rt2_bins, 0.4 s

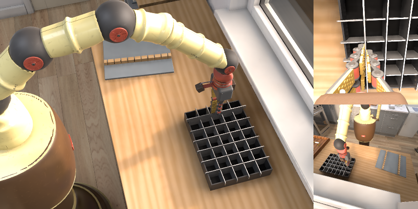R 758 -100 84, 0 0 -100, -12 -99 0, 1. Base. Camera 274 -799 1284, 19 55 -81, 93 -37 -3

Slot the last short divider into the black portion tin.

0 128 128 121 128 128 128 224 128 128 128
